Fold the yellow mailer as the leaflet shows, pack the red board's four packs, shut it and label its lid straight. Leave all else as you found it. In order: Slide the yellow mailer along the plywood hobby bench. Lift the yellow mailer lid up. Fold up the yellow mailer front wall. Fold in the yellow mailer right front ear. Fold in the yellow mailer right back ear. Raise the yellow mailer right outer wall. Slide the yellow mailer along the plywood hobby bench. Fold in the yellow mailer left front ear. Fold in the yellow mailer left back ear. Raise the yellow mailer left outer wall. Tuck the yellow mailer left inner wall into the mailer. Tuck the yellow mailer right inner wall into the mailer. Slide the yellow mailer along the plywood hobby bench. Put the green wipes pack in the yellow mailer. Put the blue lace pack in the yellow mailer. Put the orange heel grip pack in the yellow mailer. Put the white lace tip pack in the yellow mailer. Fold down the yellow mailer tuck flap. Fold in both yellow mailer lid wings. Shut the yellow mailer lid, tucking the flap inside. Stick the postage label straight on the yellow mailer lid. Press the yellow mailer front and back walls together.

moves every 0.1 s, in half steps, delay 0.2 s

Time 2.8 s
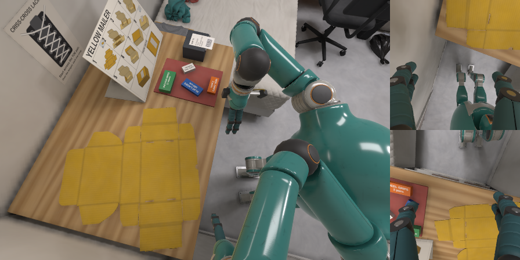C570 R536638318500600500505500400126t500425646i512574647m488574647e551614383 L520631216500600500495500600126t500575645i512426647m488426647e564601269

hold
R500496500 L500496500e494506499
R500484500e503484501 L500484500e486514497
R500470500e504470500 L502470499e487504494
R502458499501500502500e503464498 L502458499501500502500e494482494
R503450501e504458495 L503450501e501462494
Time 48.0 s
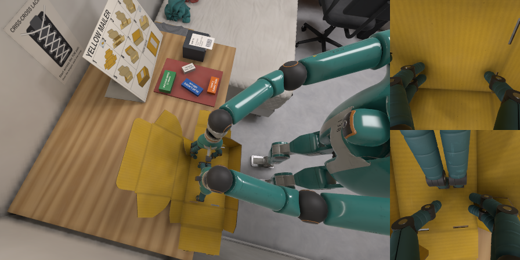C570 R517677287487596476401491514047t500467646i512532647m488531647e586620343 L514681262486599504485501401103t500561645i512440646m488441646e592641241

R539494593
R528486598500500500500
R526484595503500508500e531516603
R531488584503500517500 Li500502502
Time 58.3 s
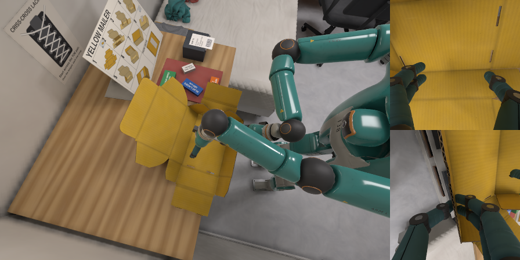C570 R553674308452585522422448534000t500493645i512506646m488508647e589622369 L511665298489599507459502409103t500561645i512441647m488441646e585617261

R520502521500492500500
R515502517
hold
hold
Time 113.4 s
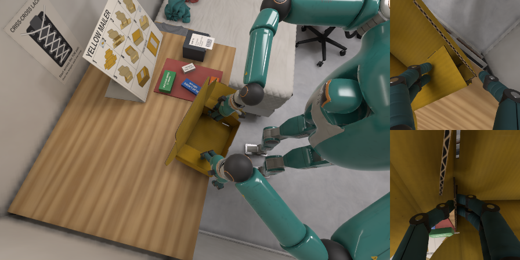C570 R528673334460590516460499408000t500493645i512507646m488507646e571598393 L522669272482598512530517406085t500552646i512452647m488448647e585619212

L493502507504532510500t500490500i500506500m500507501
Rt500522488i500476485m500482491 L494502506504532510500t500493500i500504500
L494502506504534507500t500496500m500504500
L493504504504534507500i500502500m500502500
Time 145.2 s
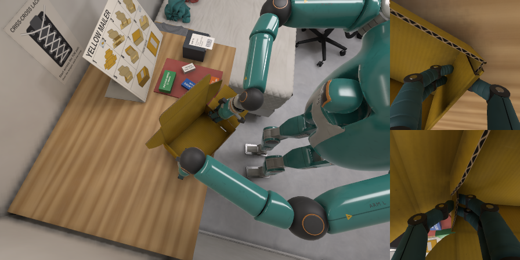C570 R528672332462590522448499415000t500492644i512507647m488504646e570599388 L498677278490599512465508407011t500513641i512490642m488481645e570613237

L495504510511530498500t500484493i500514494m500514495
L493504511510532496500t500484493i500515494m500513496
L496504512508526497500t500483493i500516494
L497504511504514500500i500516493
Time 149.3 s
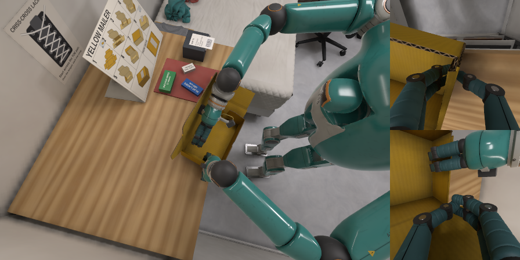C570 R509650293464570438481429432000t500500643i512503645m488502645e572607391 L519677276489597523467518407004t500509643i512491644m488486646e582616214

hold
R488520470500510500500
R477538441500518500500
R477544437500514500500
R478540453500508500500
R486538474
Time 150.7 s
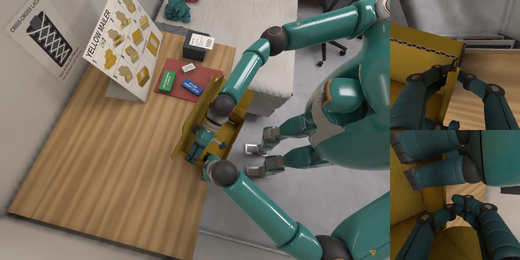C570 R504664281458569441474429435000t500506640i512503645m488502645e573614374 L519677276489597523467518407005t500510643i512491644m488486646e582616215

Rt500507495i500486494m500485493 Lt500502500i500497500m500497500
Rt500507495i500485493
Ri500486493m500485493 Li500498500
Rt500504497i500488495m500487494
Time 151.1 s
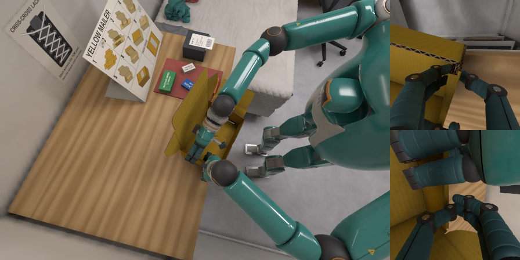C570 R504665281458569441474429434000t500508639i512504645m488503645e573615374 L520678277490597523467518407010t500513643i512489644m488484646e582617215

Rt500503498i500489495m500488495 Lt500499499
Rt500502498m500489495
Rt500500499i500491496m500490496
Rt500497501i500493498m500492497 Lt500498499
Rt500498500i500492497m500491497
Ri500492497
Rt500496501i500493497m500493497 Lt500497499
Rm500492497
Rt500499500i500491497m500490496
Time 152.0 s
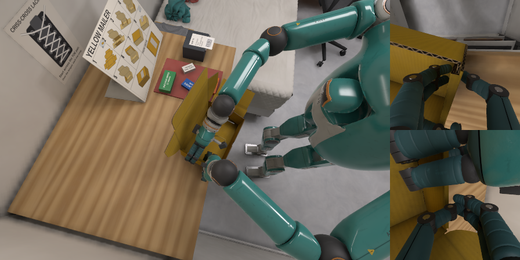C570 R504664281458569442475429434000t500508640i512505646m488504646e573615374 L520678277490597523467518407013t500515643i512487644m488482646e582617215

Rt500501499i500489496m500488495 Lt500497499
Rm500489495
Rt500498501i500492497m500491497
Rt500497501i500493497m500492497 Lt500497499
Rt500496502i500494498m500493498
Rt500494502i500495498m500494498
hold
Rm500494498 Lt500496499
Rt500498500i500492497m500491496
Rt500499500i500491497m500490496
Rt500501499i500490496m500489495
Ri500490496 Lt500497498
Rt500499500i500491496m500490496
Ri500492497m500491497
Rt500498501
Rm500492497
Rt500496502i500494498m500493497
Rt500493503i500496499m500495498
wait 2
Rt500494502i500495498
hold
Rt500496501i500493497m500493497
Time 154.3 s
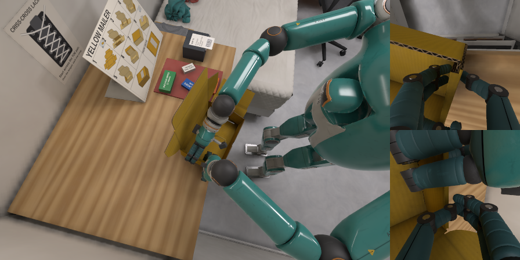C570 R504664281458569442475429434000t500507640i512505646m488504646e573615374 L519677277490597523467518407012t500514643i512487644m488482646e582617215

Rt500499500i500491496m500491496
Rt500501499i500490496m500489495
Rt500502499i500489496m500488495 Lt500496499
Rm500489495
Rt500498501i500492497m500491497
Rt500494502i500495498m500495498
Rt500492503i500497499m500496499
Rm500496499
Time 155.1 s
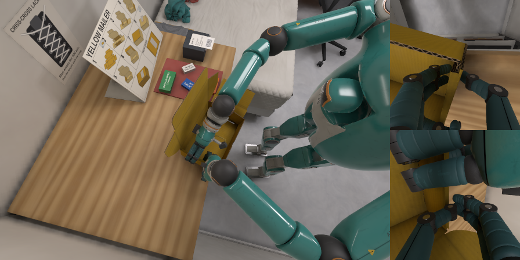C570 R504665281458569442475429434000t500508640i512504646m488504646e573615374 L519677277489597523467518407012t500514643i512487644m488482646e582617215

Rt500495502i500494498m500494498 Lt500496498
hold
Rm500493497
hold
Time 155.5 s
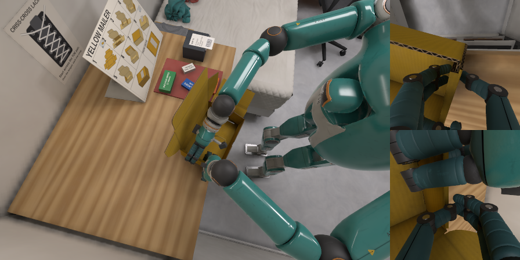C570 R504664281458569442475429434000t500507640i512505646m488504646e573615374 L519677277489597523467518407012t500513643i512487644m488482646e582617215

Rt500496501i500493497m500492497
Rt500497501i500492497
Rt500498501m500491497
Rt500499500i500490496m500490496
Rt500498501i500492497m500492497 Lt500496498
Rt500495502i500495498m500494497
Rm500494497
Rm500494498
Rt500498501i500492497m500491497
Ri500491497
Rt500496502i500493498m500493497
Rt500493503i500495499m500495498
Rt500491504i500497499m500497499
Ri500497499
hold
Rt500492503m500496498
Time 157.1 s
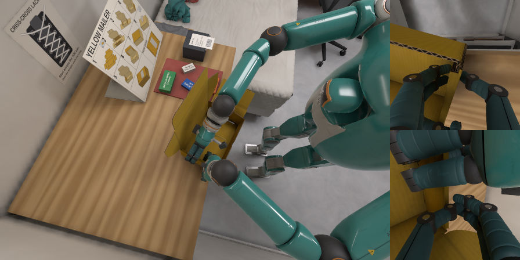C570 R504664281458569442475429434000t500507640i512505646m488504646e573615374 L519677277489597523467518407012t500513643i512487644m488482646e582617215

Rt500493503i500496498m500495498
Rt500495503i500494498m500494498
Rt500498500i500491496m500491496
Rt500498501i500492497m500491497
Rt500496501i500493497m500492497
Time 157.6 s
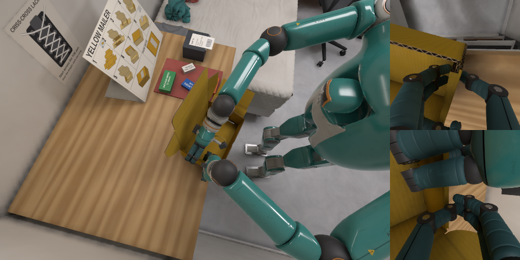C570 R504665281458569442475429434000t500508640i512505646m488504646e573615374 L519677277490597523467518407012t500513643i512487644m488482646e582617215

Rt500498501i500492497m500491497
Rt500496502i500493498m500493497
Rt500495502i500494498
Rt500492504i500496499m500496499
Rt500491504i500497499
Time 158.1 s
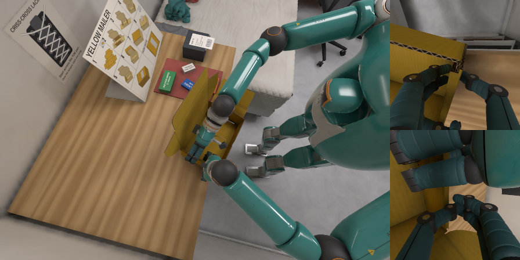C570 R504665281458569442475429434000t500508640i512505646m488504646e573615374 L519677277489597523467518407012t500513643i512487644m488482646e582617215

Rm500496499 Lt500495498
Rt500489505i500498500m500498500
Rt500490504m500497499
Rt500490505m500498499
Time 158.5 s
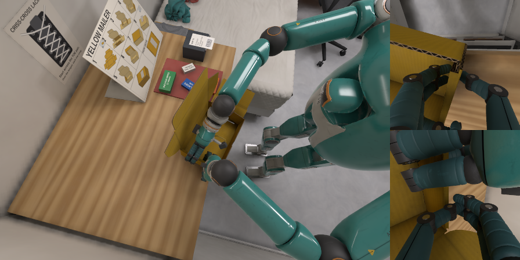C570 R504664281458569442475429434000t500507640i512505647m488504647e573615374 L519677277489597523467518407011t500513643i512487644m488482646e582617215

Rt500489505
Rt500491504i500497499m500497499
Rt500492503i500496498m500496498 Lt500496498
Rt500493503i500495498m500495498
Rt500495502i500494497m500493497
Rt500499500i500490496m500490496
hold
Rt500500499i500490496m500489496
Rt500499500i500491496m500491496
Rt500497501i500492497m500492497
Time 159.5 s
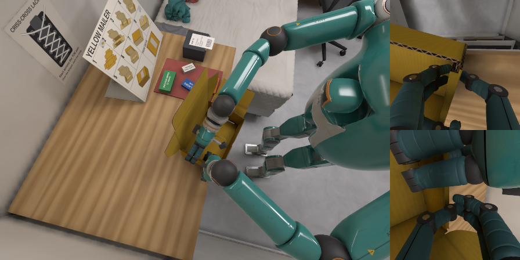C570 R504665281458569442474429434000t500508639i512504646m488503646e573615374 L519677277489597523467518407012t500513642i512487644m488482646e582617215

Rt500497502i500493497
Rt500496502m500493497
Rt500494503i500495498m500495498
Rt500491504i500497499m500497499
Rm500496499
Rt500492504i500495499
Rm500495498
Rt500491504i500496499m500496498
Rt500488506i500499500m500498500
Rt500489505i500498499m500498499
hold
Rm500498499
Rt500493503i500494498m500494498
Rt500496502i500492497m500492497
Rm500491497 Lt500496499
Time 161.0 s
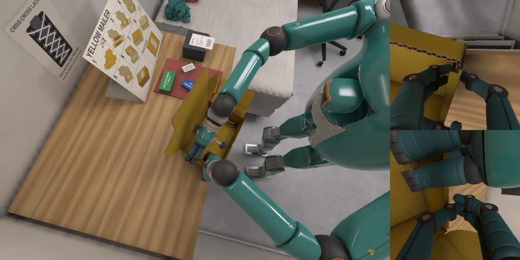C570 R504665281458569442474429434000t500508639i512505646m488505646e573615374 L519677277490597523467518407011t500513642i512487644m488482646e582617215

Rt500495502m500493497
Rt500494503i500494498m500494498
Rt500493503i500495498m500495498
Rt500492504 Lt500496498
Rt500491504i500497499m500497499
Rm500496499
hold
Ri500496499
Rt500490505m500496499
Ri500497499m500497499
Rt500489505i500498499m500498499
Rt500488506i500499500m500499500
Rt500489505i500497499m500497499
Rt500491504i500496499m500496498
Rt500490505m500496499
Rt500492503i500495498m500495498
Rm500494498
Rm500495498
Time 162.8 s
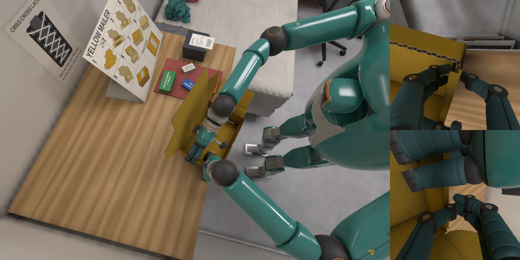C570 R504665281458569442475429434000t500508640i512505646m488505647e573615374 L519677277489597523467518407011t500513643i512487644m488482646e582617215

Rt500496502i500492497m500491497
Rt500497501i500491496m500491496
Rt500496502i500492497m500492497
Rt500495503i500493498m500493498
Rm500493497
Rt500493504i500495499m500495498
Rt500487506i500500501m500499500
Ri500499500m500499500
Rm500499500
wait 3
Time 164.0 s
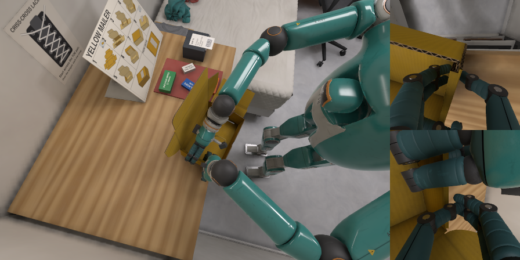C570 R504664281458569442475429434000t500508640i512506647m488505647e573615374 L519677277489597523467518407012t500514642i512487644m488482646e582617215

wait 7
Lt500497498
hold
hold
Lt500496498
hold
hold
hold
hold
R504518502
R504500502 Lt500500499i500496500m500497500
R504480507 Lt500504501i500494501m500496500
R510464515e493476530 Lt500508503i500493502
R521454534 Lt500508504i500495502
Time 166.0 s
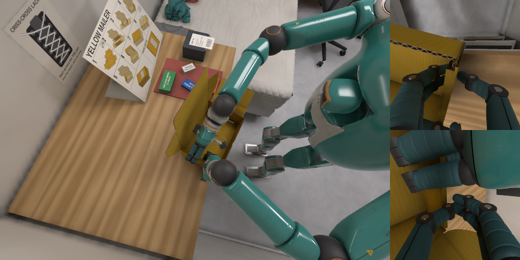C570 R504663281459571442473430433000t500504641i512504646m488503646e573614375 L519678277490597523467518407012t500512641i512485644m488481646e582617215

R536460553t500492504m500501500 Lt500510503i500493502m500496501
R541462562t500494503i500499499m500500499 Li500495501
R543466565501500497500 L500502500
R548482574507500493500t500491504i500502500m500503500 L500478500
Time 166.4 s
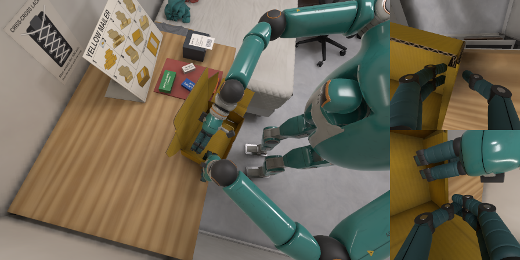C570 R510653290458570442474430434000t500503641i512503646m488502646e572609386 L519677277489597523467518407029t500523645i512478647m488477646e582617214

R552496583513502490500t500489504i500503500m500504500 L500450500t500503500i500497500m500497500
R556500585514502489500t500480505i500513501m500513501 L500438500
R555502584516502488500t500487505i500506501m500506501 L501440502t500503500i500497500m500497500
R552504583516502488500t500480506i500514502m500514502e524470561 L501446513497502499500t500504500i500495500m500495500e487468506
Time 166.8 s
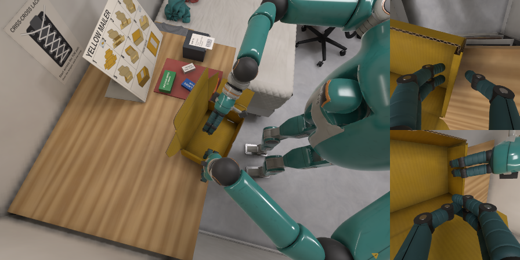C570 R521649307460575447470435430000t500503640i512503645m488503645e575605404 L519669277489597523467518407035t500527646i512474647m488474647e581614214

R552504583516502488500t500493502i500504501m500505501 L497454525496504500500i500496500m500497500
R550502584516502488500t500488500i500511500m500511500 L500472545491508501500t500508500i500491500m500491500
R550502584518504487500t500497500i500503500m500503500 L502490560488512500500t500503500i500497500m500497500
R553500585518504487500t500490500i500510500m500510500 L501500566488512500500t500510500i500490500m500490500
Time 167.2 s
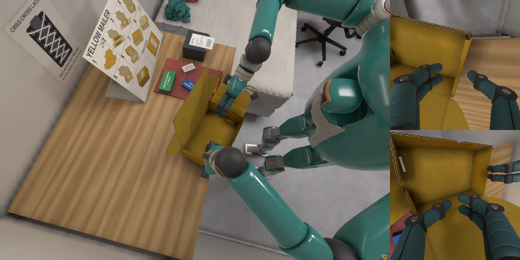C570 R532649325465583457464446424012t500485646i512514647m488514647e580599418 L519657281489597521465516408044t500531646i512470647m488470647e579607215

R553498585516502488500t500497500i500503500m500503500 L499506567488512500500t500503500i500497500m500497500
R556500585516502488500t500489500i500511500m500511500 L501518563488512503500t500511500i500490500m500489500
R556502585514502489500t500497500i500503500m500503500e549468552 L502530556489510502500t500510500i500490500m500490500
R553510585506502494500t500490500i500510500m500510500 L503548536494506501500
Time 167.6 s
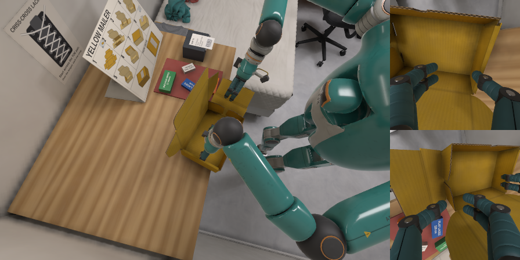C570 R544649344472590468458458419028t500477646i512522647m488522647e589594431 L519657295490599513456507410059t500539646i512462647m488463647e572606227

R550516584497502499500t500497500i500503500m500503500 L504562518
R549528585484500505500t500490500i500511500m500510500 L503566505
R545538583474500511500t500498500i500503500m500503500 L500560500500500500500
R539548574472500515500t500490500i500510500m500510500 L502552499
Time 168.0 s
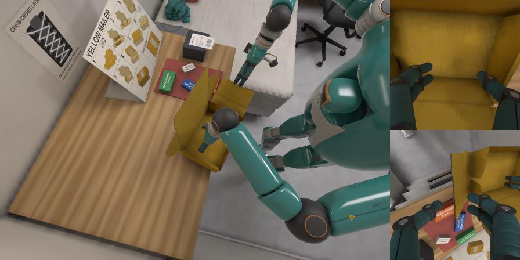C570 R556651363473592470456461419044t500469646i512530647m488530647e603588444 L519668302489599509453503412078t500548646i512453647m488453647e570610235

R532552558474500514500t500484500i500516500m500516500 L502542499
R509554522482500509500t500477500i500523500m500523500 L502536499
R487554487i500518499 L500534500
R477552467498500501500 L500534500
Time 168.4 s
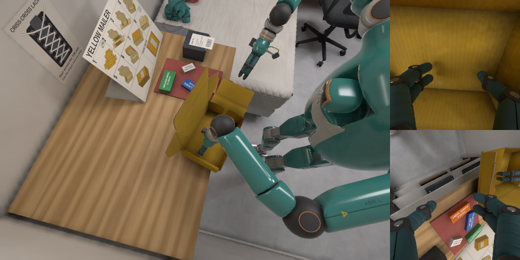C570 R564661378464581453461441429072t500455646i512544648m488543647e629585456 L520678302490599509453503412078t500548646i512453647m488453647e571616237

R479546466t500497499 L500536500
R486530481 L500538500
R491512494
hold
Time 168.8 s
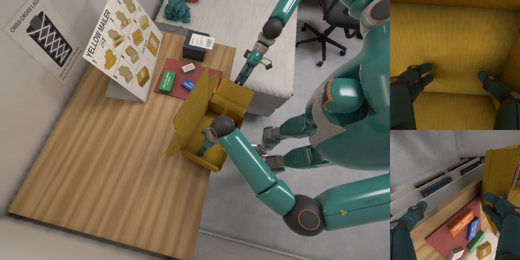C570 R560671371463579451462439430098t500442646i512557647m488557647e623595455 L520680302488599509453502412079t500549645i512453646m488453647e572617237

Lt500498501
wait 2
R491496501 Lt500497501
R489496502 Li500498502
R489496502
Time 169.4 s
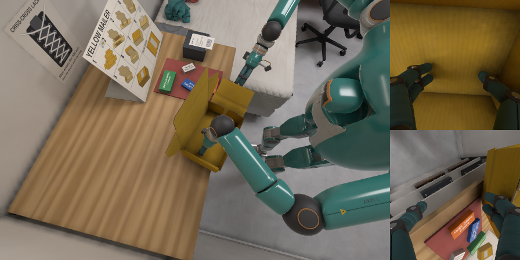C570 R560672371463579452462440430098t500442645i512558647m488557647e622597454 L520681302489599508453502412079t500550645i512453645m488453647e571617238

hold
Lt500497502i500498503
Lt500496502
hold
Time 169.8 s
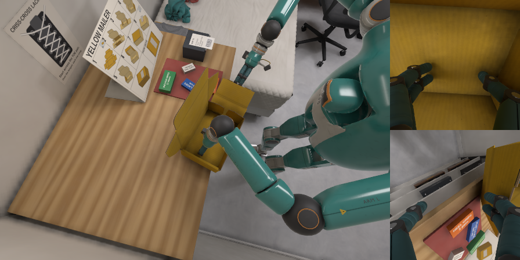C570 R559671371463579452462440430098t500442645i512558647m488557647e622597454 L520680302489599508453502412079t500549645i512453646m488453647e571617238

R488492489498500501500t500497500i500503500m500504500e491496496 L501538497
R474478469494500506500e481504493
R463470452491502508500t500495500i500505500m500505500e473516486 Li500498502
R460472447492504510500
R463474445496504509500
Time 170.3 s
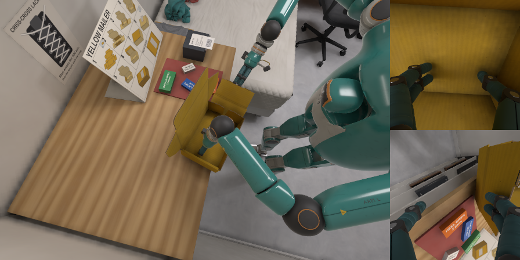C570 R556668367461577449463437432104t500439645i512560647m488560647e620597453 L520680302489599508453502412079t500549646i512453647m488453647e571617238

R468478442501506509500 Lt500497500
R469480439505510508500 Li500498501
R471488438509510506500
R471494438512506500500t500508500i500496500m500496499
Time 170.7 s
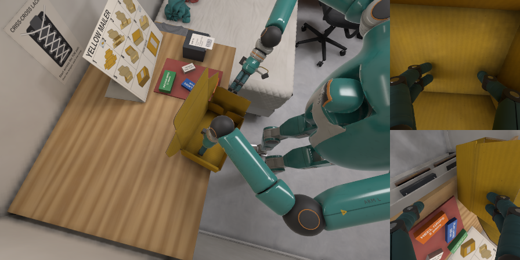C570 R549662354454573450465433434109t500436645i512562647m488562647e612604449 L520680302489599509453503412078t500548646i512453647m488453647e571617238

R468496437515500493500
R467502440517494485500t500513500i500489500m500489500
R471512445516492480500t500508500i500489500m500488500
R476522454518490479500t500506500i500489500m500487500
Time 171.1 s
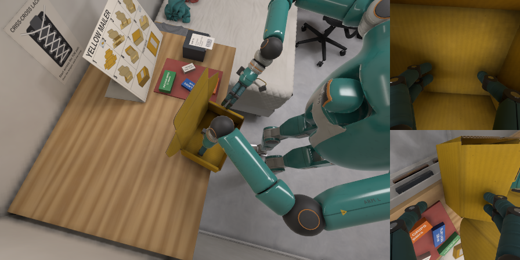C570 R543661341454578458462440429097t500443645i512556647m488558646e598610437 L520680302489599509453503412078t500548645i512452647m488453647e571617238

R485532460523486483500t500504500i500488500m500488500 Li500499501
R490528473520488490500t500505500i500489500m500488500
R494516487t500507500i500495500m500495500
R496506498503500498500t500508500i500495500m500495500
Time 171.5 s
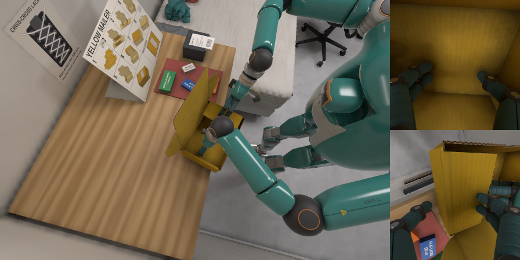C570 R540666331468589467462456419075t500451645i512542647m488543647e585609422 L520680302489599509453502412078t500548645i512452646m488453647e571617238

Rt500508500i500496500m500496500 Lt500498501
Rt500501500m500496500
Rt500506499i500489499m500492499
Rt500512498i500485498m500488498 Li500500502
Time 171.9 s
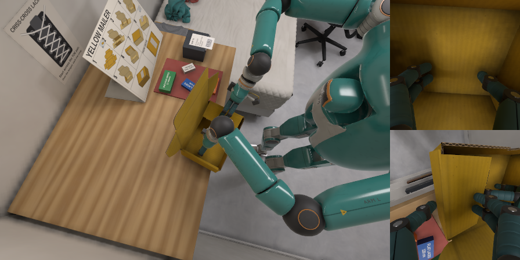C570 R540666330469590469462459417061t500460645i512539647m488537647e583609419 L520680302489599509453502412078t500548645i512452646m488453647e571617238

R494510501507500496500t500518497i500481497m500484497
R493522500521502489500t500518496i500482496m500484497
R494532499532504483500t500508498i500489498m500493499e466486441
R497542502533506482500t500506499i500490499m500494500e468490437
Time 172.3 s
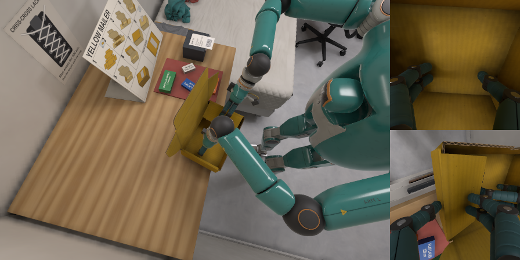C570 R540667331471592473461463416038t500471644i512528645m488523644e582609418 L520680302489599509453502412079t500549645i512453646m488453647e571617238

R501544509524504490500t500504501
R507538519508500502500t500504501i500496501m500495500
R508526521498500508500t500505499i500495500m500493499
Rt500506499i500492499m500493499
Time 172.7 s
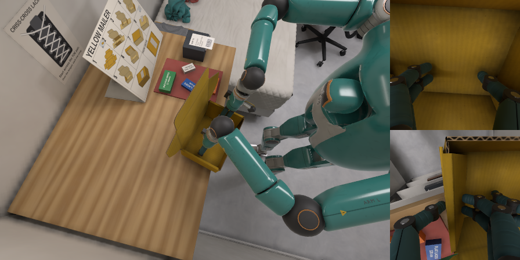C570 R540675332479597492456483412024t500477643i512519644m488517644e576607407 L520680302489599509453503412079t500548645i512453647m488453647e571617238

R501512509t500506499i500489498m500490499
Rt500505499m500489498
Rt500504499i500489497m500489497
Rt500505498i500488496 Lt500498502
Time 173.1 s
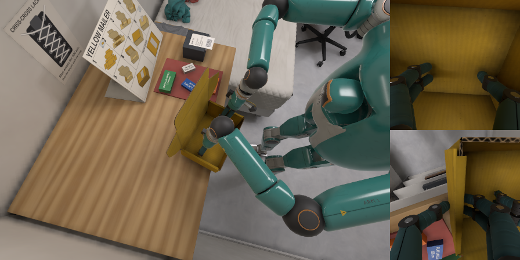C570 R541676333475596490457480412018t500483642i512519646m488518646e578608410 L520680302489599509453503412078t500548645i512452647m488453647e571617237

Rm500488496
Rt500506498i500487496
Rm500487496 Lt500498501
Rt500507497i500486495m500486495
Rt500508497i500485495
R502512511501500497500m500485495 Lt500498500i500500501
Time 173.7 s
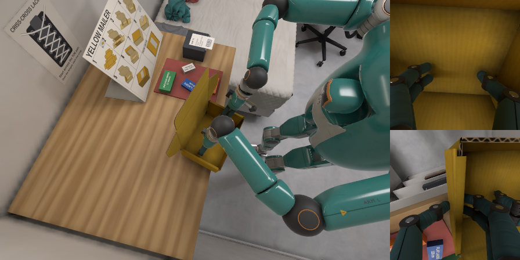C570 R541675333474596490457479412017t500484642i512519646m488517646e578608410 L520680302488599508453502412078t500548646i512452647m488453647e571617238

R500510512490498504500t500509496i500484494
R501506513479496508500t500510496i500483494m500484494 Li500501501
R502502515474496511500m500483494
R501500513475496513500t500510495i500482493m500482493
R501498509484496508500i500481492m500481492
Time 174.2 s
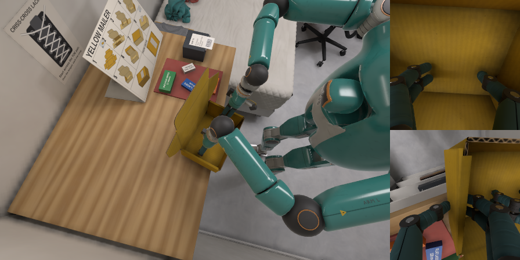C570 R541676333471594482460471413015t500485642i512519646m488517646e581610415 L520680302489599509453502412078t500548646i512452646m488453647e571617238

R500498507496498500500t500514494i500478491m500478491
R498502504510502494500
R497504502521506489500t500514494i500481492m500480492
R496508500528506485500t500514494 Lt500499501
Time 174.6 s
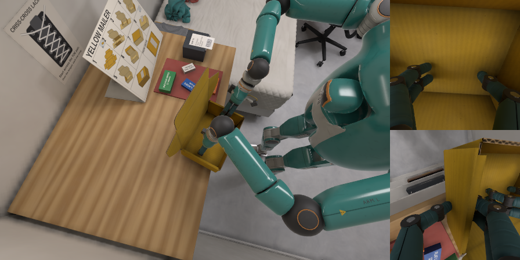C570 R541675334466589470464459416010t500487641i512514645m488514645e585612421 L520680302489599509453502412078t500548645i512452646m488453647e571617238

R496510500527506483500t500515493i500483493 Li500502502
R498512504517504489500t500516493i500484494
R499512506t500517492i500485494m500484493
hold
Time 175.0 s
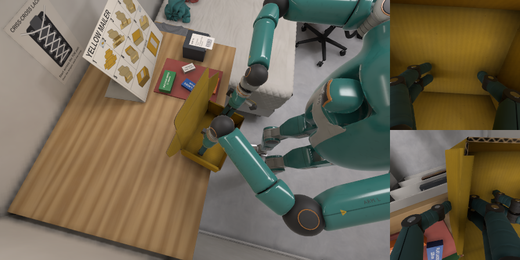C570 R541675334474596488458477412006t500487642i512511645m488510645e579609411 L520680302489599509453502412078t500548645i512452646m488453647e571617238

hold
hold
R498506508490498504500
R499502510478496509500
R499496510472496513500t500517491i500484494m500483493
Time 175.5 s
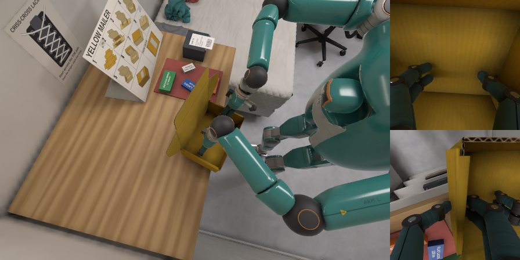C570 R541675334475596490457480412006t500487642i512511645m488510645e578609410 L520680302489599509453502412079t500549646i512453647m488453647e571617238

R500490507474496514500
R499490506483496511500t500516492i500483493m500481492
R497492502495498503500i500483492m500481491
R496496500510502494500t500515492i500482491
